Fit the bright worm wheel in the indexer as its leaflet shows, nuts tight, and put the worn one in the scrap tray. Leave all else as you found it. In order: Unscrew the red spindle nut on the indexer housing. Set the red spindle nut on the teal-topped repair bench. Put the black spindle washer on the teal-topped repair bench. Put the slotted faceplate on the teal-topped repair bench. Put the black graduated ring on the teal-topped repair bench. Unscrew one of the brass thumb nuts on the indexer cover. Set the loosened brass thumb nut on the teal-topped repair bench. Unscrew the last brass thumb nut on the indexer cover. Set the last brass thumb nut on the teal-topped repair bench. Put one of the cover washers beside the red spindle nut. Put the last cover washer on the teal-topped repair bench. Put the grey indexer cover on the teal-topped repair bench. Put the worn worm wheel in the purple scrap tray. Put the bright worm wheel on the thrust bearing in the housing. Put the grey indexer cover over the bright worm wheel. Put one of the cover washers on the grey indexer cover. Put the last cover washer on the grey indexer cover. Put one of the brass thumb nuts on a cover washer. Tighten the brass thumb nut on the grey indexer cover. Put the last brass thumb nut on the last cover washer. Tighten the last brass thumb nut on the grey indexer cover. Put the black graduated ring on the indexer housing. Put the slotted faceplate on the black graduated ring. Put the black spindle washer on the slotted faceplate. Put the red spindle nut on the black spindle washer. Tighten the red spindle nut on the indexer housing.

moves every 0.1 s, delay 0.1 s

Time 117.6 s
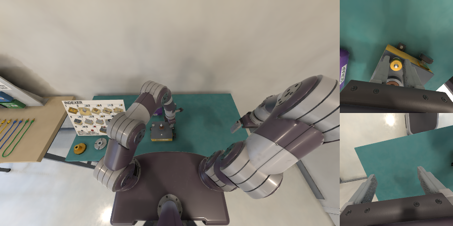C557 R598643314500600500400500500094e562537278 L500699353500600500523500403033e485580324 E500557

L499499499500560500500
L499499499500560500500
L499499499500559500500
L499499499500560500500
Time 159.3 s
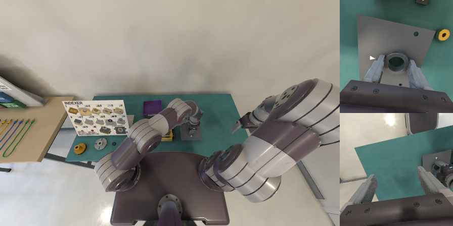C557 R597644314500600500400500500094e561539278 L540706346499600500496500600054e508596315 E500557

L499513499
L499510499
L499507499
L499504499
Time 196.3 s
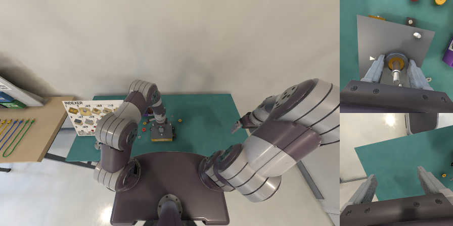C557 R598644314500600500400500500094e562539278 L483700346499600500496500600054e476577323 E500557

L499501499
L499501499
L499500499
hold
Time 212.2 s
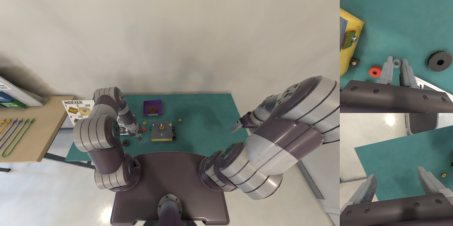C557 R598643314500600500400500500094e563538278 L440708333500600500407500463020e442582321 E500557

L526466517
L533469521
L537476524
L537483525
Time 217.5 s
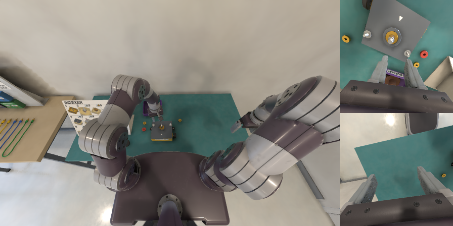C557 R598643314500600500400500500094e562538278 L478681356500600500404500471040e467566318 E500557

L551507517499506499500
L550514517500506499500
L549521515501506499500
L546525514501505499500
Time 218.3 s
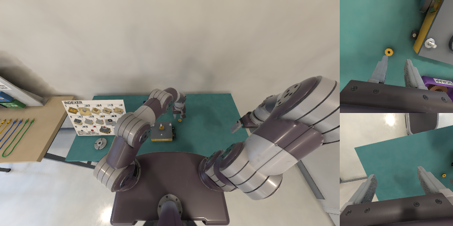C557 R598643314500600500400500500094e562538278 L516698369499600499401499488040e490591325 E500557

L510524503501506498500
L504518501501506499500
L500512500
L499508499
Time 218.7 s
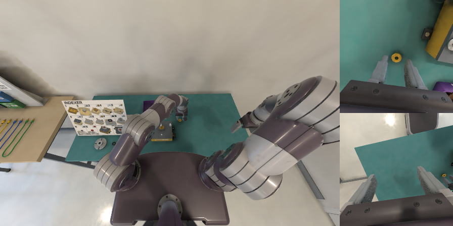C557 R598643314500600500400500500094e562538278 L520707371499600499400499496040e493603326 E500557

L499504499500500499500
hold
hold
hold
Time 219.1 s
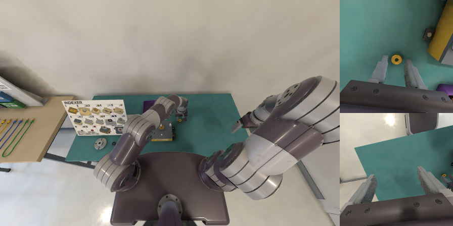C557 R598643314500600500400500500094e562538278 L520709371500600499400500496040e493605327 E500557

hold
hold
L498498499
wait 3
L499504498
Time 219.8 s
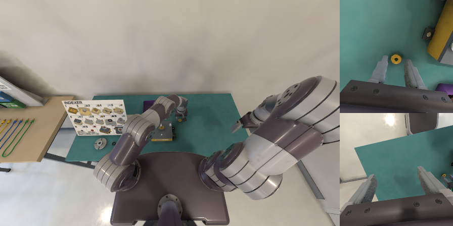C557 R598643314500600500400500500094e562538278 L520709371500600499400500496040e493605327 E500557

L500509497
L500512498
L499512499
L499508499
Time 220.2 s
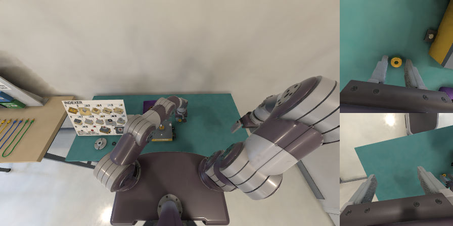C557 R598643314500600500400500500094e562538278 L520712370500600499400500496040e493608327 E500557

L499505499
hold
L499500499
L499499499500500500460
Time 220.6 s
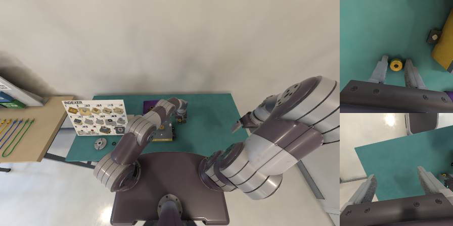C557 R598643314500600500400500500094e562538278 L520715370500600499400500496040e493611327 E500557

hold
hold
hold
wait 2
L499494499
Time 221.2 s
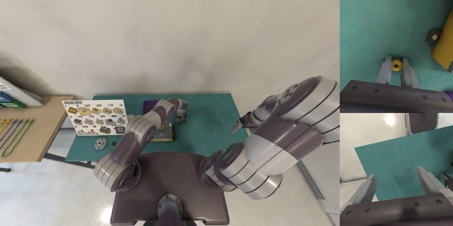C557 R598643314500600500400500500094e562538278 L520715370500600499400500496024e493611327 E500557

L499489499500497500500
L498482498500480500500
L497477497500462500500
L493470494500453500500
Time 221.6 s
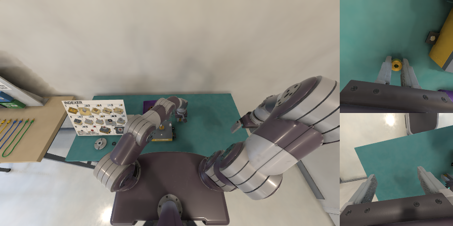C557 R598643314500600500400500500094e562538278 L520712370500600499400500491024e493607327 E500557

L488466490500452500500
L481464485500452500500
L476465480499452500500
L472471476499452500500
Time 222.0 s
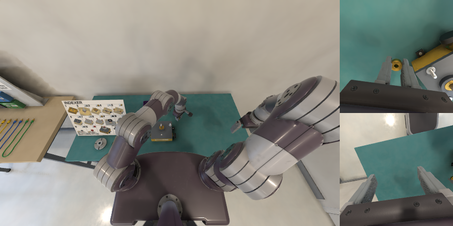C557 R598643314500600500400500500094e562538278 L515698366501600501436501424024e490590324 E500557

L470478475499452500500
L472488477499452500500
L477498481499452500500
L485505487499452500500
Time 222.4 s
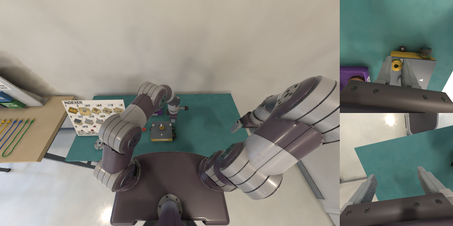C557 R598643314500600500400500500094e562538278 L504688357501600501503501400024e484576319 E500557

L492508493499455500500
L496508497500472500500
L498506499
hold
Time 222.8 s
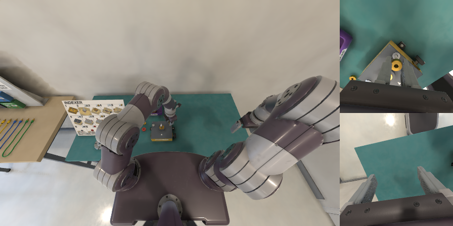C557 R598643314500600500400500500094e562538278 L500691353501600500559500419024e482576319 E500557

L500500499500500500500
hold
L499499499
hold
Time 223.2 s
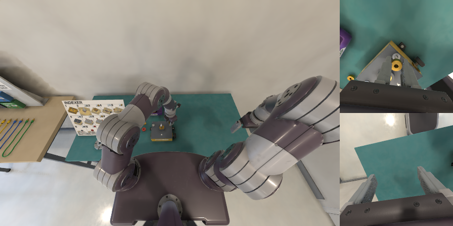C557 R598643314500600500400500500094e562538278 L500692353500600500560500420024e483577319 E500557

L499500499
L499501500
L499501500
L499502499
L499502499
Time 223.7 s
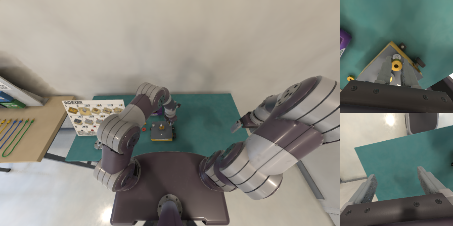C557 R598643314500600500400500500094e562538278 L500693354500600500560500420024e483577319 E500557

L499502499
L499502499
L499503499
L499504499
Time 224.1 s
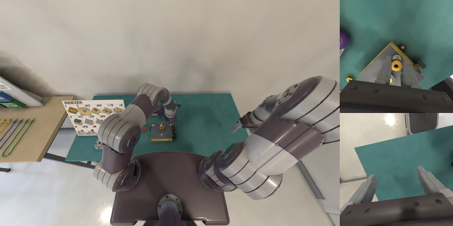C557 R598643314500600500400500500094e562538278 L500695354500600500560500420024e483578320 E500557

L499504499
L499503499
L499503499
L499503498
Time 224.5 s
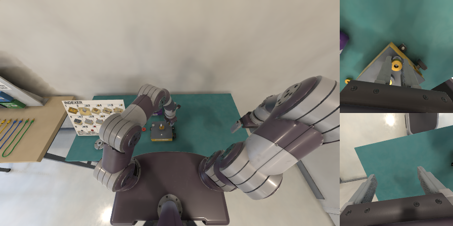C557 R598643314500600500400500500094e562538278 L500697354500600500560500420024e483580320 E500557

L499503498
hold
L499500499
hold
hold
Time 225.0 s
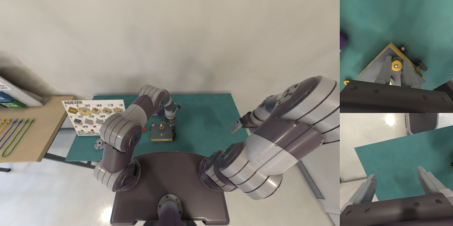C557 R598643314500600500400500500094e562538278 L500698354500600500560500420024e483581321 E500557

L499500499500524500500
L499500499500549500500
L499500498500559500500
L499500498501560500500
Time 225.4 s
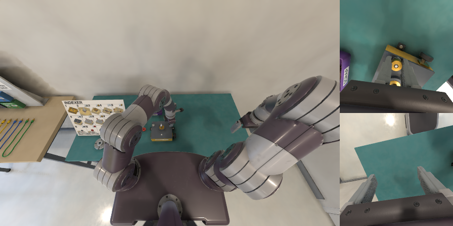C557 R598643314500600500400500500094e562538278 L500698354501600500517500402024e483581321 E500557

L499500498500560500500
L499500499500560500500
L499499499501560500500
L499499499501559500500
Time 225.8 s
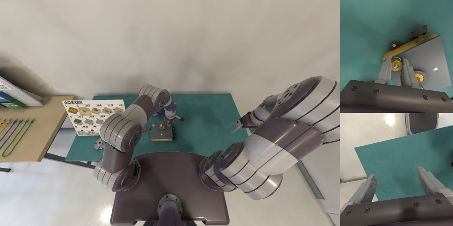C557 R598643314500600500400500500094e562538278 L500698353501600499434500425024e483581321 E500557

L499499499501560500500
L499499499501560500500
L499499499501560500500
L499499499501559500500
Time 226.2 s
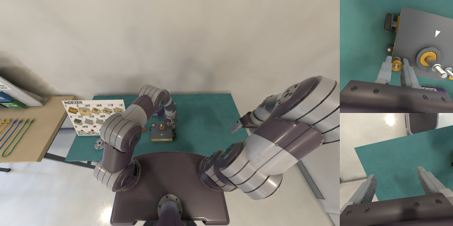C557 R598643314500600500400500500094e562538278 L500698353500600499400500506024e484581321 E500557

L499499499501559501500
L499499499501560501500
L499499499500559501500
L499499499500559501500
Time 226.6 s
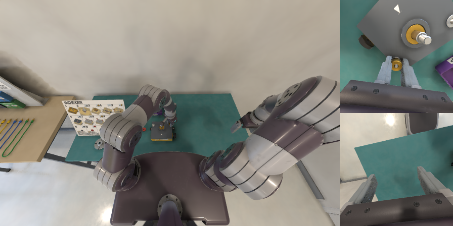C557 R598643314500600500400500500094e562538278 L500698353500600499433500575024e484581321 E500557

Re500499500 L499499499501560500500e499502497
L500499499501560500500
L500499499501559500500
L500499499501559500500
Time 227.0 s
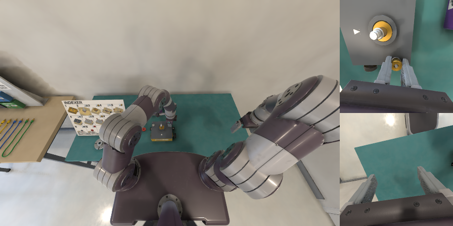C557 R598643314500600500400500500094e562537278 L499698353499600500527500596024e483581320 E500557

L500499499501560500500
L500499499501560500500
L500499499501560500500
L500499499501556500500
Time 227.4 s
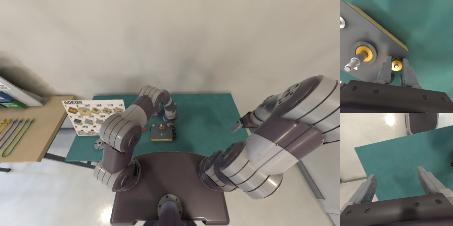C557 R598643314500600500400500500094e562537278 L500698353500600500587500549024e484581320 E500557

L499499498500534500500
L499499498500512500500
hold
hold
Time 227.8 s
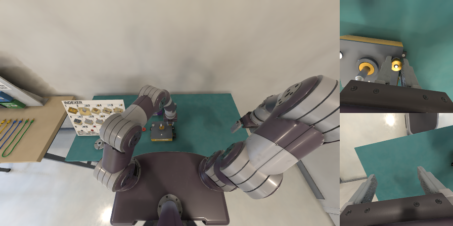C557 R598643314500600500400500500094e562537278 L500698353500600501600500498024e483581320 E500557

L499499498500500500515
L499499498500500500509
hold
hold
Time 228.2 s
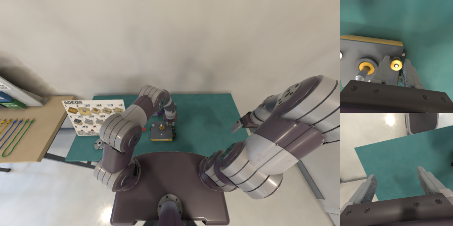C557 R598643314500600500400500500094e562537278 L500698353500600500600500497033e483581320 E500557

L499500500500486500500
L499500500500463500500
L499499499500446499500
L499499498500441499500
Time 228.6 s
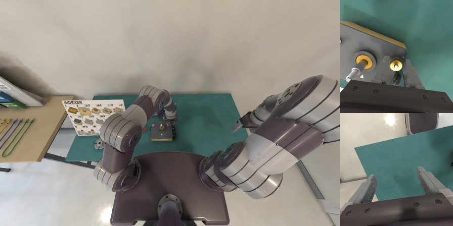C557 R598643314500600500400500500094e562537278 L500698354500600500594500533033e484581320 E500557

L499499498500440500500
L499499499500440500500
L499499500500440500500
L499499499500441500500
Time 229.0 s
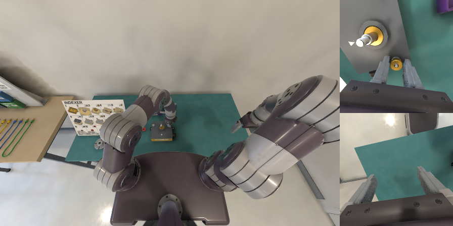C557 R598643314500600500400500500094e562537278 L500698354499600500533500595033e484581321 E500557

L499499498500441500500
L499499498500440499500
L499499499500441499500
L499499499500440499500
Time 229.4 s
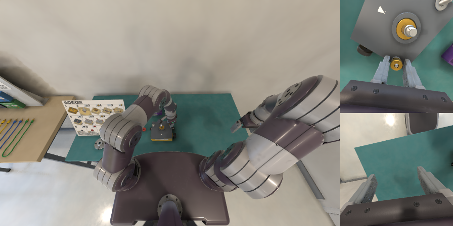C557 R598643314500600500400500500094e562537278 L500698353499600500447500585033e484581320 E500557

L499499499499440500500
L499499499499441500500
L499499499500440499500
L500499499501440499500
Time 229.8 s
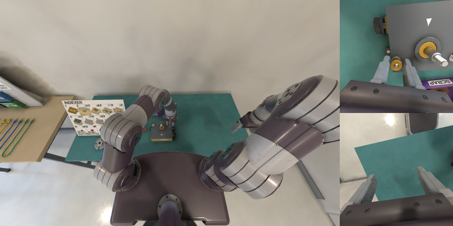C557 R598643314500600500400500500094e562537278 L500698353499600499401500511033e484581321 E500557

L500499499500441500500
L499499499500441500500
L499499499500441499500
L499499499500440499500
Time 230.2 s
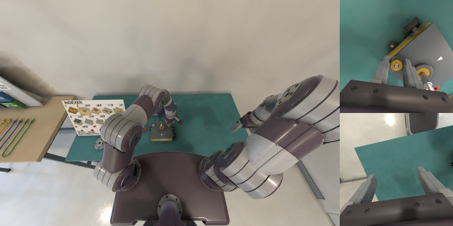C557 R598643314500600500400500500094e562537278 L500698353500600499429500430033e484581321 E500557

L499499499500440500500
L499499499500440500500
L499499499500441499500
L499499499500441499500
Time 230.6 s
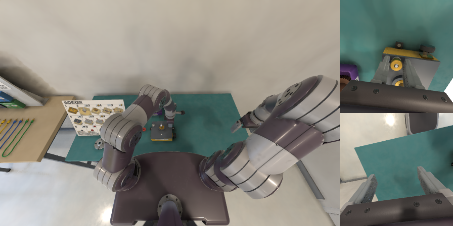C557 R598643314500600500400500500094e562537278 L500698353500600500511500401033e484581321 E500557

L499499499500454500489
L499499499500477500500
hold
hold
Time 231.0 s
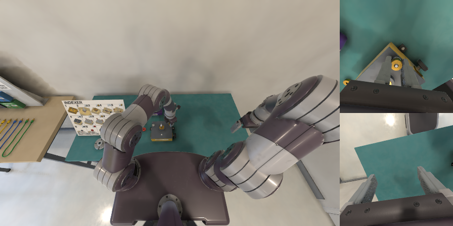C557 R598643314500600500400500500094e562537278 L500698353501600500560499420025e483581321 E500557

L499499498501514500500
L499499498501537500500
L499499499500554500500
L499499498500559501500
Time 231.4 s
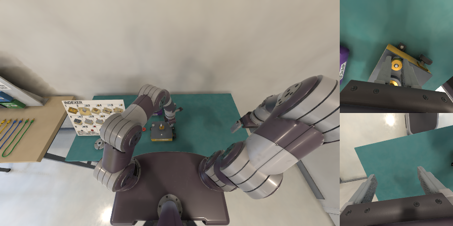C557 R598643314500600500400500500094e562537278 L500698353501600500528500404025e483581321 E500557

Re500499500 L499499499500560501500e499503497
L499499499500560500500
L499499499500560500500
L499499499500559500500
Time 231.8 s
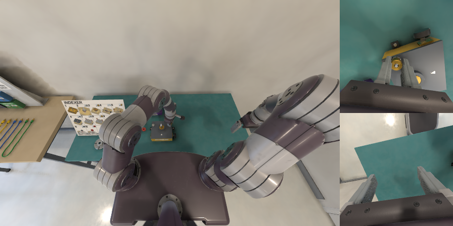C557 R598642314500600500400500500094e562537278 L500698353501600500442500418025e483581320 E500557

L499499499500559500500
L499499499500560500500
L499499499500560500500
L499499499501559500500
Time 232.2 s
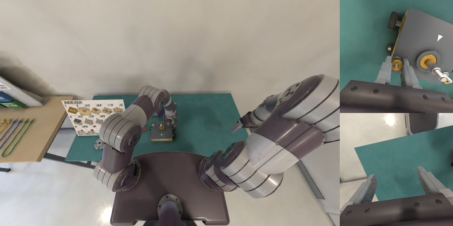C557 R598643314500600500400500500094e562537278 L500698353500600499400500494025e483581320 E500557

L499499499501559500500
L499499499500560501500
L499499499500560501500
L499499499500559500500
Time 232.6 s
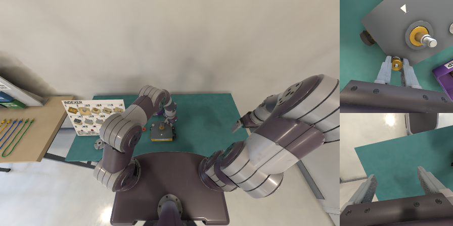C557 R598643314500600500400500500094e562537278 L500698353499600499433500574025e483581320 E500557

L499499499501560500500
L499499499501560500500
L499499499500559500500
L499499499500560501500
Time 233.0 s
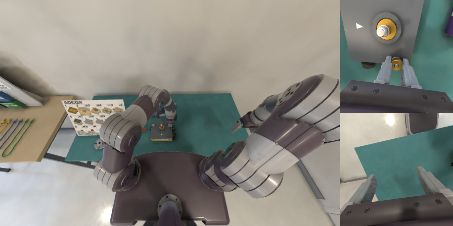C557 R598643314500600500400500500094e562537278 L500698353500600500505500600025e483581320 E500557

L499499499501559501500
L500499499501559500500
L500499499500560500500
L500499499500560500500
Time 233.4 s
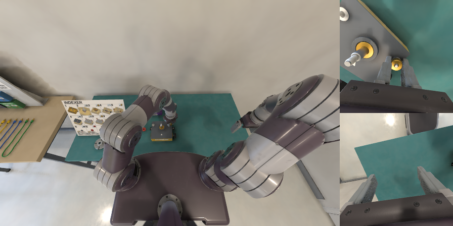C557 R598643314500600500400500500094e562537278 L500698353499600500587500549025e484581320 E500557

L499499499500546500500
L499499499500522500500
hold
hold
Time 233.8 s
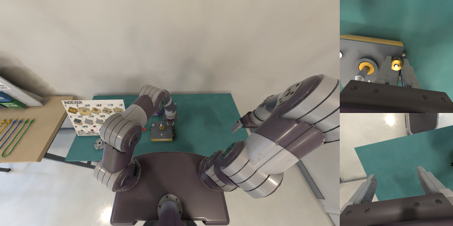C557 R598643314500600500400500500094e562537278 L500698353500600500600500498025e484581321 E500557

L499499499500500500508
hold
hold
hold
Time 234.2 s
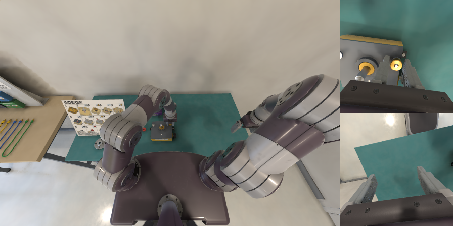C557 R598643314500600500400500500094e562537278 L500698353500600500600500497033e484581321 E500557

L499499499501496500500
L499499499501475499500
L499499498500453499500
L499499498499442500500
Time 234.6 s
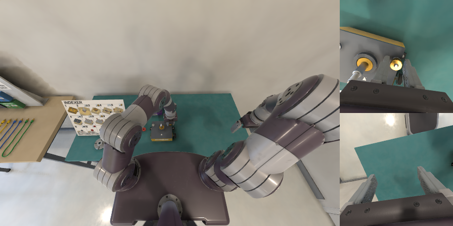C557 R598643314500600500400500500094e562537278 L500698353500600501597500523033e484581320 E500557

L499500499500440500500
L499500499500440500500
L499499499500441500500
L499498499500441500500
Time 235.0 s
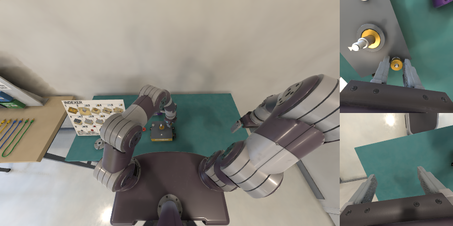C557 R598643314500600500400500500094e562537278 L500698353499600500543500590033e484581321 E500557

L499499499500441499500
L499499499500440499500
L499499499500440500500
L499499499500440500500
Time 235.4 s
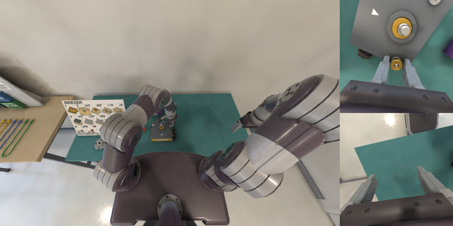C557 R598643314500600500400500500094e562537278 L500698353499600500457500590033e484581321 E500557

L499499499500440499500
L499499499500441499500
L499499498500441499500
L499499498500440500500
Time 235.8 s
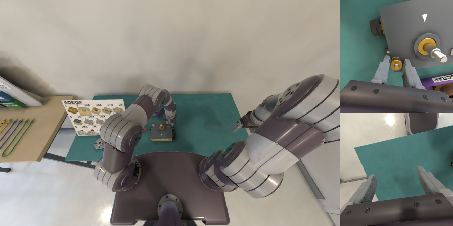C557 R598643314500600500400500500094e562537278 L500698353500600500406500533033e484581321 E500557

L499499499500440500500
L500499499500441499500
L499499499500440499500
L499499499500440499500
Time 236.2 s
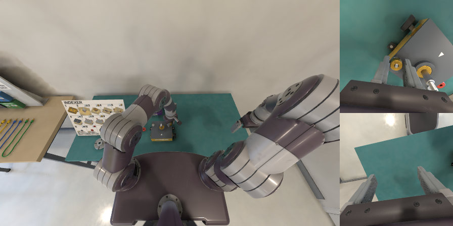C557 R598643314500600500400500500094e562537278 L500698353500600500421500438033e484581321 E500557

L499499499500440499500
L499499499500441500500
L499499499500441500500
L499500499500441499500
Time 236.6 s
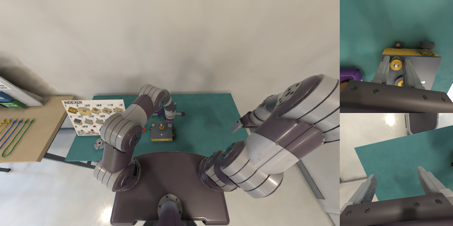C557 R598643314500600500400500500094e562537278 L500698353500600500499500400033e484581321 E500557

Re500499500 L499499499500444499490e499502497
L499499499500465500500
hold
L499499499500498500500
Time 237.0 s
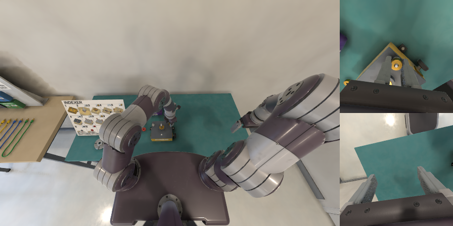C557 R598642314500600500400500500094e562537278 L500698353501600500560500420025e483581320 E500557

L499499499500504500500
L499499499501525500500
L500499499501548500500
L500499499500558500500
